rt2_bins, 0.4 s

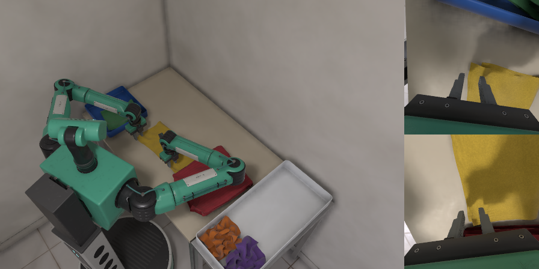R 435 -98 45, 0 0 -100, 97 -24 0, 30. L 483 172 40, -1 0 -100, 98 -21 -1, 30. Base. Camera -299 -758 1543, 52 33 -79, 54 -84 0

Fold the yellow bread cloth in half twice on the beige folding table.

0 128 128 126 128 128 128 186 128 127 127 128 128 128 185 128 128 128
